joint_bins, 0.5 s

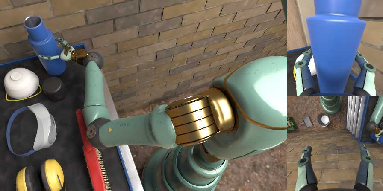R joints 130 -2 -83 55 121 -115 -25, 354 60 1387, 0 0 -100, 0 100 0, 83, tips 0 -50 96, 0 49 97. L joints 24 47 -23 89 142 64 -4, 486 451 1101, 64 77 0, 77 -64 0, 70, tips 0 39 97, 0 -42 97. Torso joints 506. Camera -103 346 1741, 42 -19 -89, -35 -94 4

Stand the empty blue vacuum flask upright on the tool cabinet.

128 127 128 127 128 128 127 255 128 128 128 128 128 128 128 128 128 127 128 128 128 255 128 139 126 128 121 126 128
